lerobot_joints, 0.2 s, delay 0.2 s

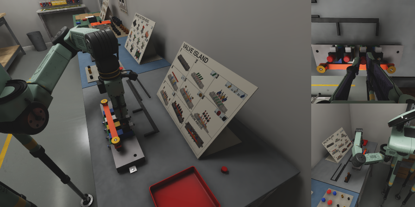R joints -60 109 62 129 58 98 -77, 533 -62 130, 0 0 -100, 0 -100 0, 16. Torso joints 617. Base. Camera 500 -524 517, 27 72 -64, 91 -40 -6
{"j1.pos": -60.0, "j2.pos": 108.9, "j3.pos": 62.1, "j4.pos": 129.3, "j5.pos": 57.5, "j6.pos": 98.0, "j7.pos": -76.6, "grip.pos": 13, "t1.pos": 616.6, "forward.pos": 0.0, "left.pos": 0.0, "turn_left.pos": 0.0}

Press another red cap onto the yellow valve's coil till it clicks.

{"j1.pos": -60.2, "j2.pos": 108.1, "j3.pos": 63.9, "j4.pos": 131.0, "j5.pos": 59.2, "j6.pos": 96.5, "j7.pos": -77.1, "grip.pos": 7, "t1.pos": 616.6, "forward.pos": -0.1, "left.pos": 0.0, "turn_left.pos": 0.0}
